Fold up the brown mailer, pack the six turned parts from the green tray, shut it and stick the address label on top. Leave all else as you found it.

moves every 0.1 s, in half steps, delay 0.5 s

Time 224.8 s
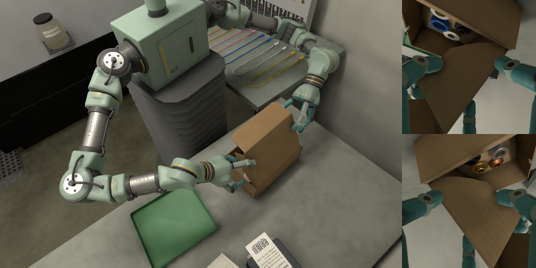C554 R515686341570562535513441580073t500456647i539522647m460523647e403649317 L564686382453562437580559499072t500543646i538478647m461478646e581660489

Ri497502500m505496500 Lm504503500
R499498502m506495500
Ri496503499m506494500 Lm505504500
Li500498499m505505500
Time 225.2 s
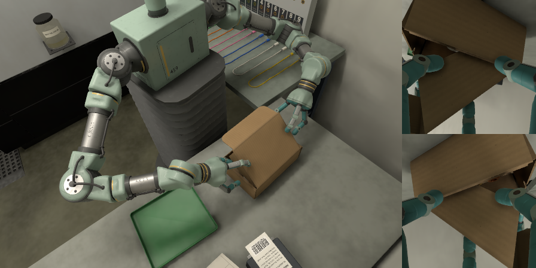C554 R513693344570562535510443582074t500456647i540521647m460524646e401652319 L562693385453562437582557495072t500543646i538479647m461476646e579662492

R501498502498494499500i495503499m507494500
R502496501493486498500m507494500
R504494501489476497500i494504499 Li499498500m506505500
R505492503484468494500m508495499
R507492502483464493500i493503499m509496499e532486488 L504494505m506505499
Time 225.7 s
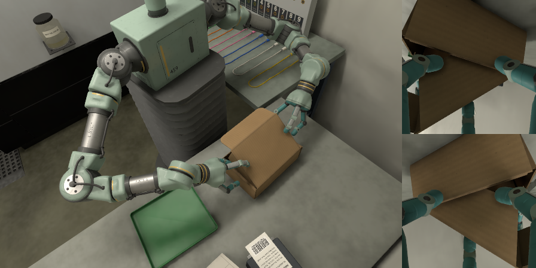C554 R512694344570562535510444582074t500456647i540520647m460524647e401652319 L562694385453562437582557495072t500543646i538479647m461476647e579662492

R507492504481462493500i492502499m509498499 L510486512m506505499
R506492505483462493500m508500500 L518474520m506505499
R505494509487466491500i491498499m507501500 L521460527
R501502510494476487500i490496499m508504501 L511442536i500501501m501500500
